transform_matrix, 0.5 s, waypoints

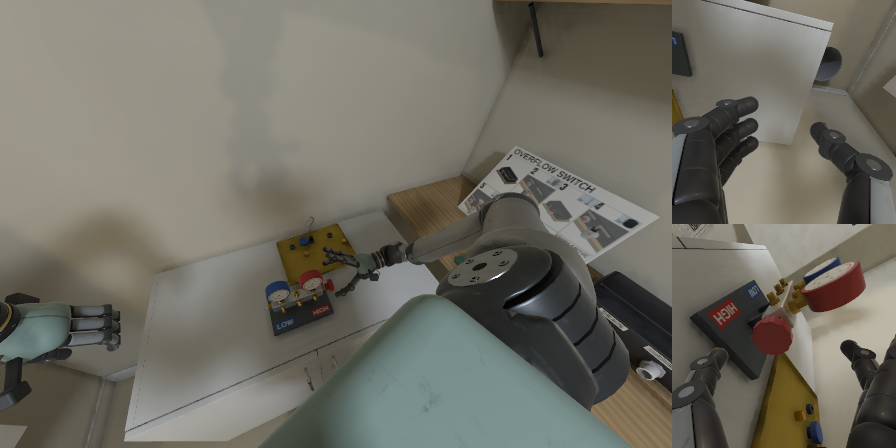R 421 -299 93, 34 92 -18, 46 0 89, 115, tips 0 -68 145, 23 103 129, 0 65 147, -23 101 131. L 501 210 319, 19 -4 -98, 19 98 0, 52, tips 0 36 145, 23 -34 147, 0 -34 147, -23 -34 147. Base. Head -40 46. Camera 116 -53 757, 53 -45 -72, -64 -77 0
right matrix: -0.819 0.461 0.343 0.421 0.386 0.001 0.922 -0.299 0.425 0.887 -0.179 0.093; gripper: 0.115; thumb: 0.000 -0.068 0.145; index: 0.023 0.103 0.129; middle: 0.000 0.065 0.147; ring: -0.023 0.101 0.131
left matrix: -0.963 0.194 0.187 0.501 0.191 0.981 -0.036 0.210 -0.190 0.001 -0.982 0.319; gripper: 0.052; thumb: 0.000 0.036 0.145; index: 0.023 -0.034 0.147; middle: 0.000 -0.034 0.147; ring: -0.023 -0.034 0.147
base: 0.000 0.000 0.000
head: -0.695 0.798

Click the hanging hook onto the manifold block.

right matrix: -0.960 0.019 0.280 0.483 0.232 0.611 0.757 -0.316 -0.157 0.792 -0.590 0.127; gripper: 0.083; thumb: 0.000 -0.054 0.144; middle: 0.000 0.044 0.146; ring: -0.023 0.103 0.130
left matrix: -0.963 0.194 0.187 0.501 0.191 0.981 -0.037 0.211 -0.191 0.000 -0.982 0.319; middle: 0.000 -0.034 0.146
head: -0.693 0.798
